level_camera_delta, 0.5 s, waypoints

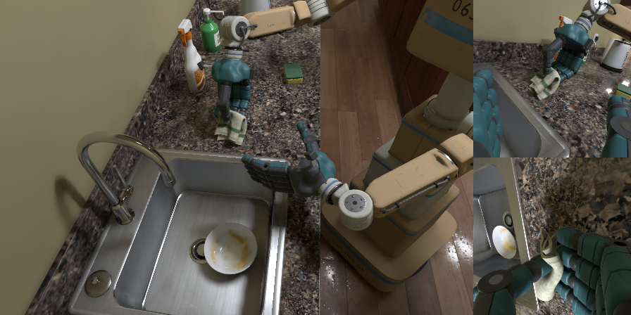R -86 706 779, -16 86 -48, 26 50 82, 4, tips 0 -13 178, 43 17 182, 14 17 182, -14 17 182, -43 17 182. L 65 659 569, -57 11 81, 78 -23 58, 156, tips 0 97 180, 43 -93 183, 14 -93 183, -14 -93 183, -43 -93 183. Camera 1650, -6 77 64, 100 8 0

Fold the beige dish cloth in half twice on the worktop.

R507508521500500500496t500514493i500494498m500494498r500494498l500494498 L500500500
